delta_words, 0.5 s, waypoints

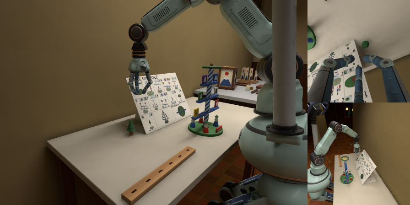R -64 175 840, 0 100 0, -98 0 20, 26, tips 0 -21 146, 19 10 146, -19 11 146. Base. Camera 393, 1 26 96, 100 -2 0

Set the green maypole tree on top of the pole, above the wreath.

R left 39 down 24 near 8 ccw 9 open 1t500500500i500500500m501499500
